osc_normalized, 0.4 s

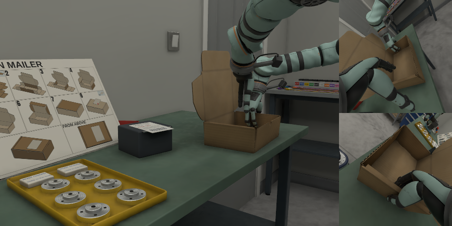R 581 -55 34, -1 -22 -97, 5 97 -22, 5, tips 14 30 104, 20 45 102, 4 49 103. L 489 198 138, 0 0 -100, -54 84 0, 81, tips 13 10 103, 18 -88 105, 3 -89 105. Base. Camera 68 985 276, 65 -74 -18, -75 -66 0

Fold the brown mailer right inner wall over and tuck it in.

[0.001, -0.005, 0.001, 0.000, 0.000, 0.000, 0.92, -0.027, -0.187, 0.094, 0.022, 0.092, 0.051, -0.005, 0.060, 0.024, -0.021, 0.061, -0.011, -0.001, 0.002, 0.027, -0.73, 0.000, -0.052, 0.008, -0.001, 0.044, 0.006, 0.000, 0.044, 0.000, 0.000, 0.000, 0.000]
